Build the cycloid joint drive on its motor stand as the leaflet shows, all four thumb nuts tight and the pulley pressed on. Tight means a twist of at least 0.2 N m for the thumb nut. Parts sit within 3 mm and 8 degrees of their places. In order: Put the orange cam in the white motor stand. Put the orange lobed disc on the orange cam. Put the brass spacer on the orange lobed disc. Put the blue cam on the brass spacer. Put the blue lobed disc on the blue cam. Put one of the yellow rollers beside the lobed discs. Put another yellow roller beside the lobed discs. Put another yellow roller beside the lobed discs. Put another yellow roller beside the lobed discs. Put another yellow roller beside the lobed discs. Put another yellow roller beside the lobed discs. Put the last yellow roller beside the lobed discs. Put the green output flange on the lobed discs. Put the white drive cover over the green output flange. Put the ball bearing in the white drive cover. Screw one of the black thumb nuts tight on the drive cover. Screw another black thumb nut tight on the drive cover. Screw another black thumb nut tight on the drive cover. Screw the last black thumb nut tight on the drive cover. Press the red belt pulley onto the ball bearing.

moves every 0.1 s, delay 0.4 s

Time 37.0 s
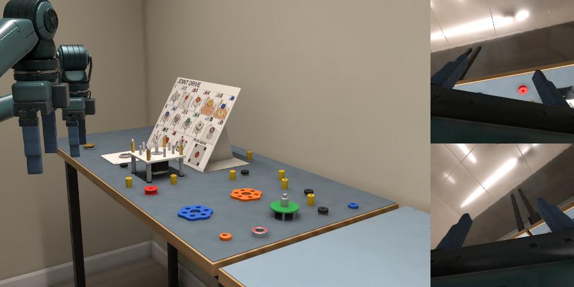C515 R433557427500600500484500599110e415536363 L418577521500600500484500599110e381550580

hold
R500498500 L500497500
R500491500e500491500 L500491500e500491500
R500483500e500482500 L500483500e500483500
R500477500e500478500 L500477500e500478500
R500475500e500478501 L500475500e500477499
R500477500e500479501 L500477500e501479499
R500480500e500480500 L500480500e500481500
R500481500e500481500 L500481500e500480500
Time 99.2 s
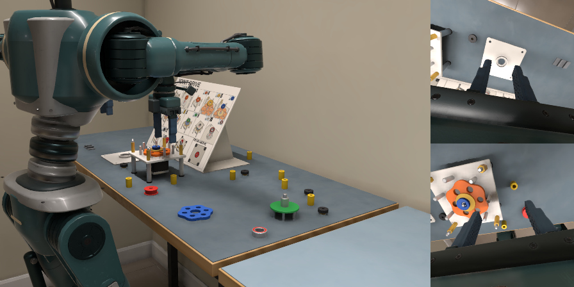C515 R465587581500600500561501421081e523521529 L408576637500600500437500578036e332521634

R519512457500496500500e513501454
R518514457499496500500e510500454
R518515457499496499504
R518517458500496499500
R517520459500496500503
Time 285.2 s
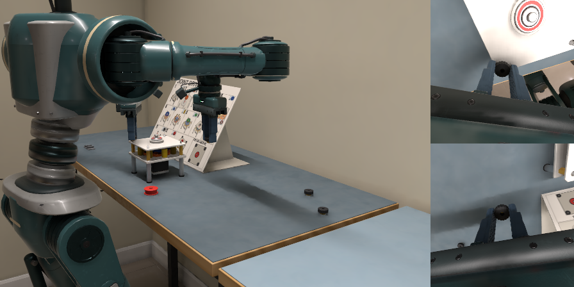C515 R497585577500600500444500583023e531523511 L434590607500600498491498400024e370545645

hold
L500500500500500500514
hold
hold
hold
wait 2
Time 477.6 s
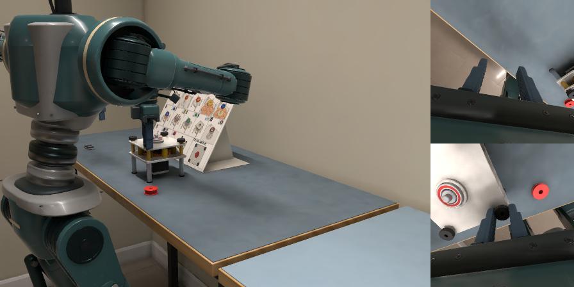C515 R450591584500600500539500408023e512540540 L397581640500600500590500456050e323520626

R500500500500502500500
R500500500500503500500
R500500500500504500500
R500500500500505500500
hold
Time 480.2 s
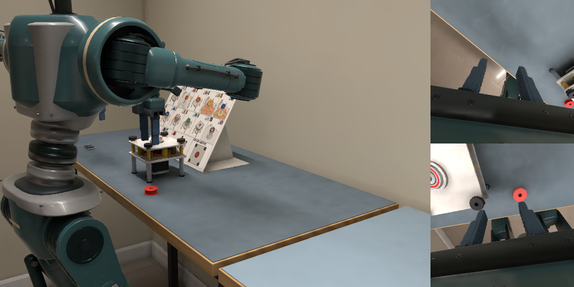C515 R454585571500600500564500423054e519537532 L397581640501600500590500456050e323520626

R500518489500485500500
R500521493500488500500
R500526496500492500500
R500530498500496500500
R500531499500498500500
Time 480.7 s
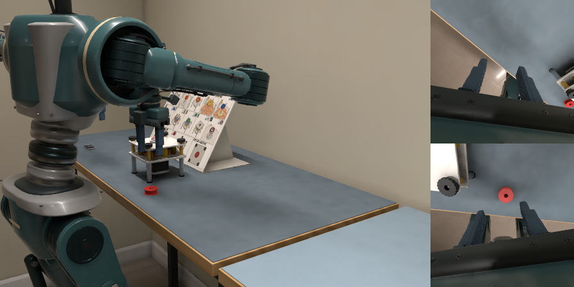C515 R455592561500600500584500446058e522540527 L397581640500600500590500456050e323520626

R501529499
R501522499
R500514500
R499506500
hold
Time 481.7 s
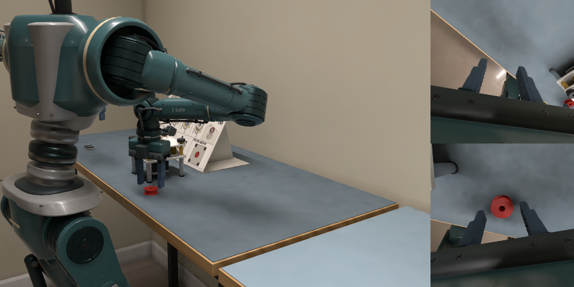C515 R455613559500600500590500456058e521550523 L397581640500600500590500456050e323520626

R500506500
R499506500500500500497
R499506500
R500506501
R501505501
R501505500
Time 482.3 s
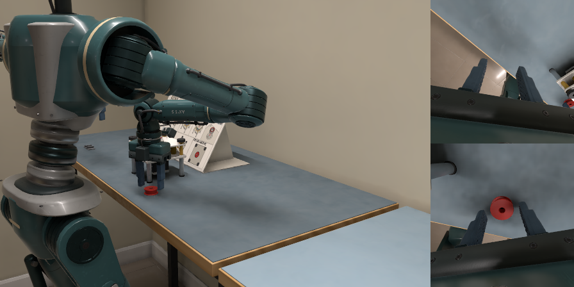C515 R455615559500600500590500456055e520551523 L397581640500600500590500456050e323520626

R500504499500500500497
R500503500
hold
hold
hold
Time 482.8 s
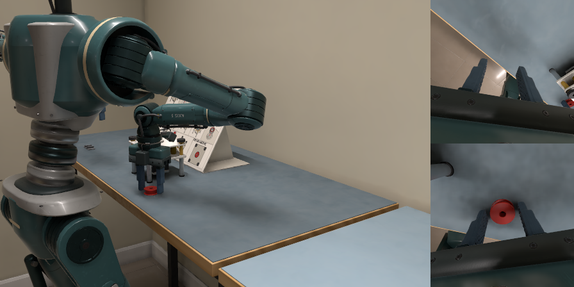C515 R455618560500600500590500456049e520553523 L397581640500600500590500456050e323520626

R499500500500500500477
hold
hold
hold
hold
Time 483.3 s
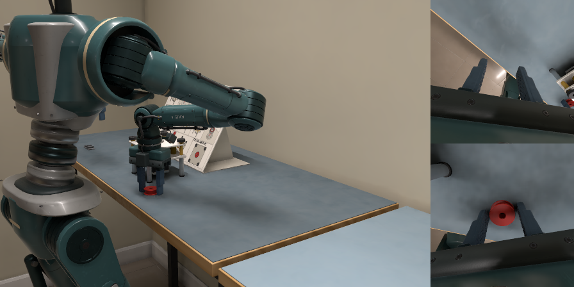C515 R455618560500600500590500456040e520553523 L397581640500600500590500456050e323520626

hold
R500495499
R500489499
R501480499
R502473499e505483503
R501468501
R501466503
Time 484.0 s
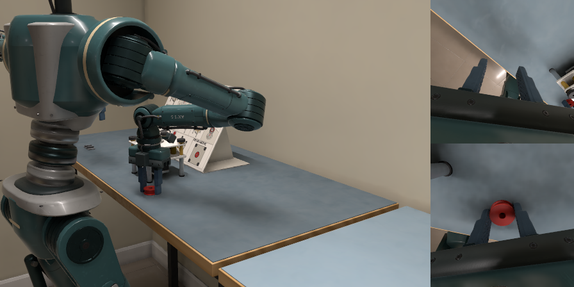C515 R455617559500600500590500456039e520552523 L397581640500600500590500456050e323520626

R500467505
R500469507
R500473510
R500476515
R499478523
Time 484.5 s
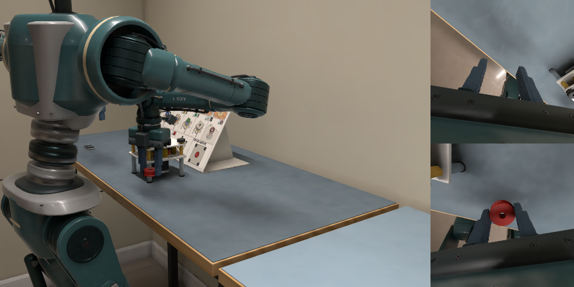C515 R455601560500600500590500456039e522543525 L396581640500600500590500456050e323519626

R499480530
R499486533
R499492533
R500497533
R499500534
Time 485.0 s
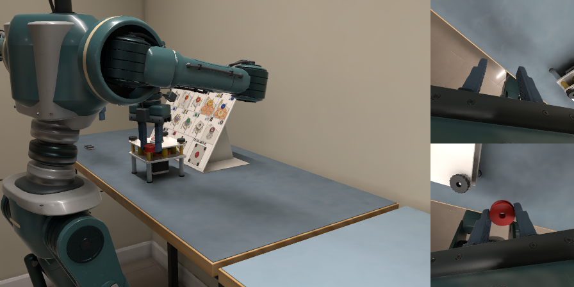C515 R455587569500600500590500456039e519535532 L397581640500600500590500456050e323519626

R499500535
R499500534
R499500532
R499500528
R500502520
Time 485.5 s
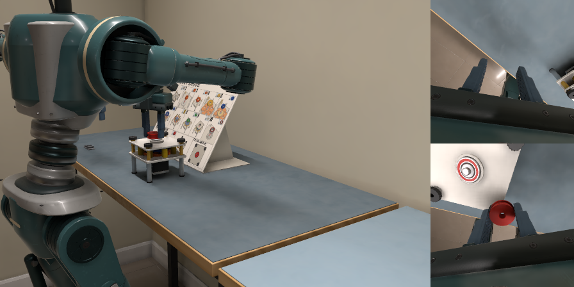C515 R454584587500600499590500456039e512533542 L397581640500600500590500456050e323519626

R500505512
R500504506
hold
hold
hold
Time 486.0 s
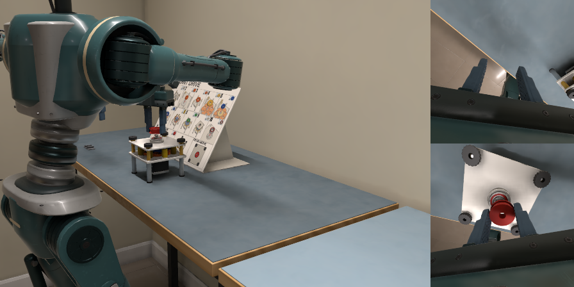C515 R454584602500600500590500456039e506532548 L396581640500600500590500456050e323519626

R500501500
R500502500
R500503500
R500503499
R500503499
R500502500
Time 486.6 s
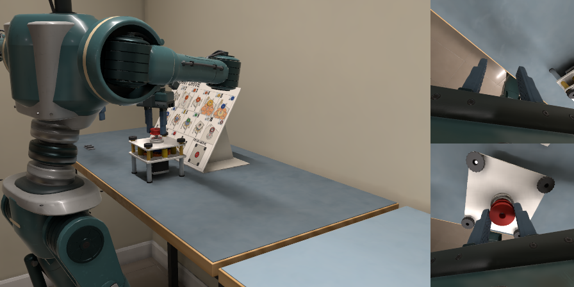C515 R454585603500600500590500456039e505533548 L397581640500600500590500456050e323519626

R500503500
R500505500
R500504500
R500502499
R500502500
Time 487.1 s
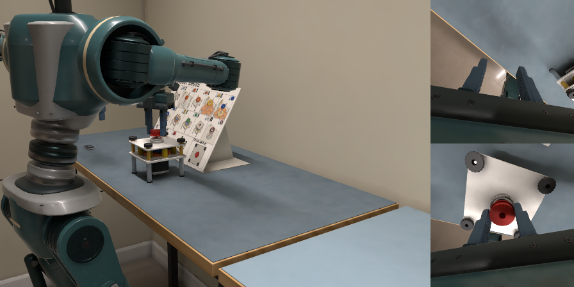C515 R454586603500600500590500456039e505533548 L396581640500600500590500456050e323519626

R500503500
R500504500
R500504500
R500505500
R500500500
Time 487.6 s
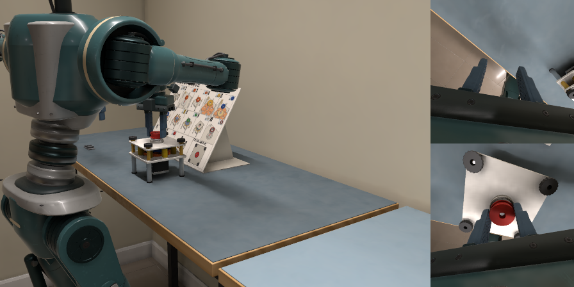C515 R454588603500600500590500456039e505534548 L396581640500600500590500456050e323519626

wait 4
R500502500
R500504500
R500507500
R500510500
R500511500
R500512500
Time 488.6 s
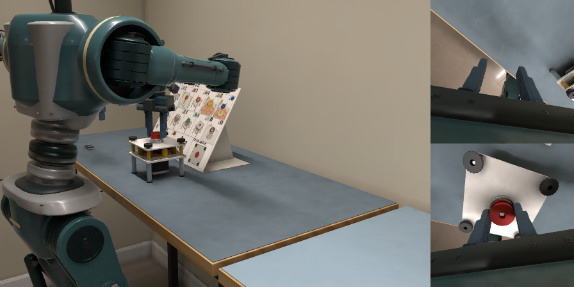C515 R454588603500600500590500456039e505534548 L396581640501600500590500456050e323519626

hold
R500513500
hold
hold
R500512500
hold
hold
hold
R500511500
R501510500
R501508501
R501507501
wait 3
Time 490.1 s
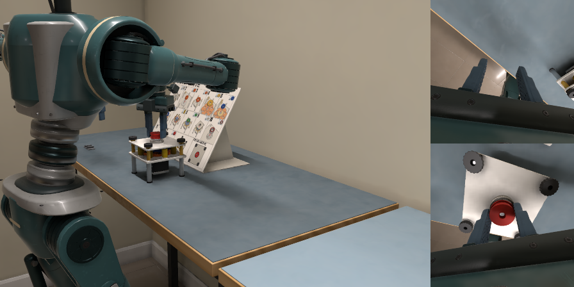C515 R454588603500600500590500456039e505534548 L396581639501600500590500456050e323519626

R500506500
R500504500
R500503500
R500502500
R501501500
R501500500
R500499500
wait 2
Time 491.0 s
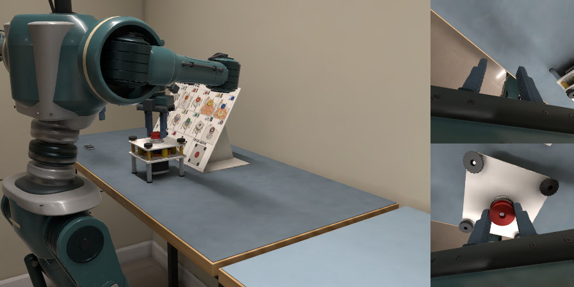C515 R454588603500600500590500456039e505534548 L396581640500600500590500456050e323519626

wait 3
R500501500
R500502500
hold
hold
R500501500500500500517
hold
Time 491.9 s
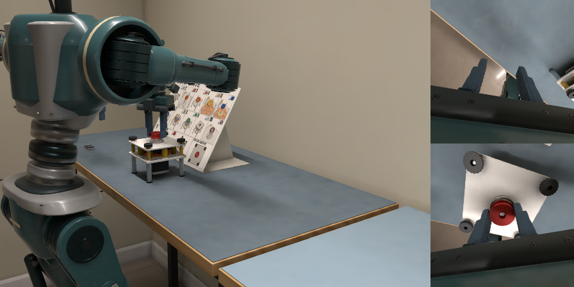C515 R454588603500600500590500456039e505534548 L396581640500600500590500456050e323519626

hold
hold
hold
hold
R500494500500500500504
R500487500500500500513
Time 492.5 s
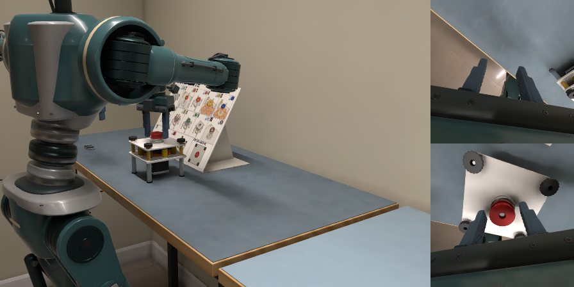C515 R454588603500600500590500456056e505534548 L396581640500600500590500456050e323519626

R501480499
R503476496500500500511
R511477486
R519482476500499500509
R522488473500496500500
R521495473499492500507
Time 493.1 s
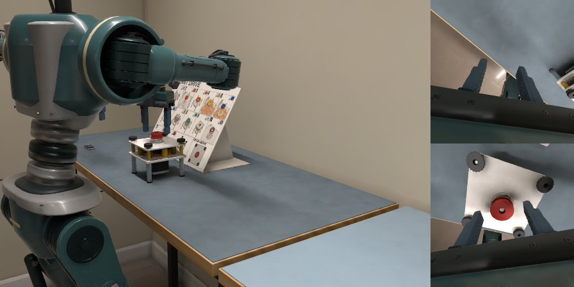C515 R454582603500600500590500456073e506530548 L396581640500600500590500456050e323519626

R520498473499490500500
R521498472499489500507
R522499471500489500500
R522500471500489500507
R521500472499490500500
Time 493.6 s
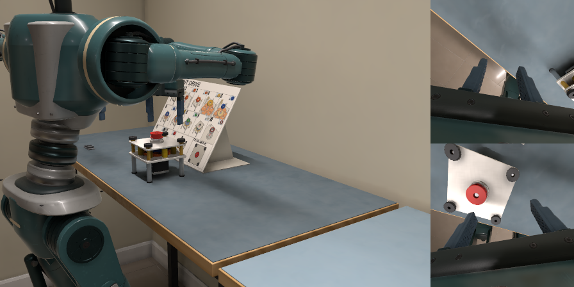C515 R464574590500600500593500463093e519528535 L397581640501600500590499456050e323519626

R519500474499490500500
R515500480499493500500
R510500487500496500500
R504500494500498500500
R501500498
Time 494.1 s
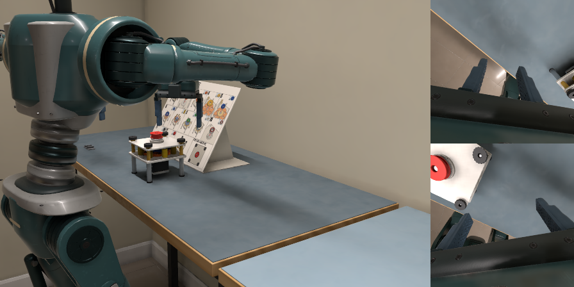C515 R476574574500600500599500483108e528528518 L397581640501600500590499456050e323519626

hold
hold
hold
hold
hold
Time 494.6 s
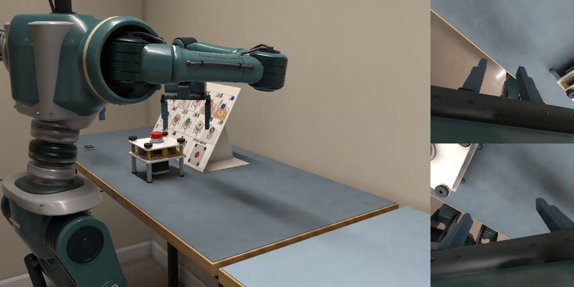C515 R480574569500600500599500489108e530528514 L396581640500600500590500456050e323519626

hold
hold
hold
hold
hold
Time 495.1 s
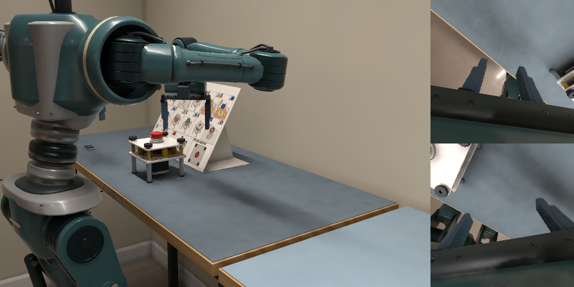C515 R480574569500600500599500489108e530528514 L397581640500600500590500456050e323519626

hold
hold
hold
hold
hold
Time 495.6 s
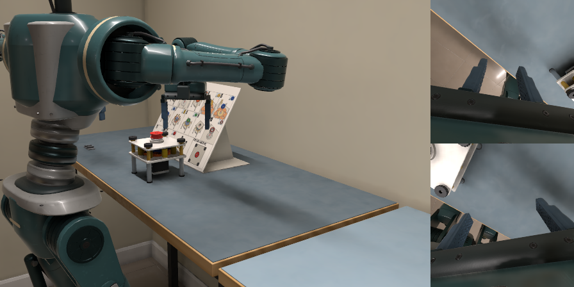C515 R480574569500600500599500489108e530528514 L397581640500600500590500456050e323519626

done
